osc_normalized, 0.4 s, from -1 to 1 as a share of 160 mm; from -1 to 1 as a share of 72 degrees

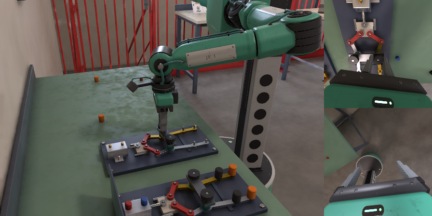R 456 -321 1144, -1 0 -100, -9 -100 0, 110. L 424 614 926, 0 0 -100, 7 -100 0, 28. Base. Camera 472 1393 1397, -5 -88 -47, -100 6 0

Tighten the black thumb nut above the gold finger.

[0.000, 0.000, 0.000, 0.000, 0.000, 0.000, -1.00, -0.001, -0.005, 0.000, 0.000, 0.000, 0.000, 0.21, 0.000, 0.000, 0.000]
